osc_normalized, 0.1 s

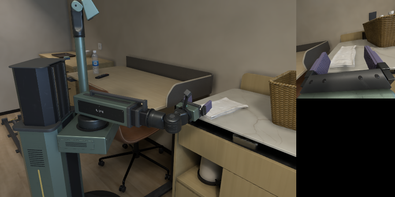R 565 -47 572, 64 72 25, 75 -66 0, 94. Base. Camera 418 -1002 915, -8 94 -33, 100 9 0

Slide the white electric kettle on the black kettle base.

[0.000, 0.000, -0.060, 0.000, 0.000, 0.000, -0.99, 0.000, 0.000, 0.000]
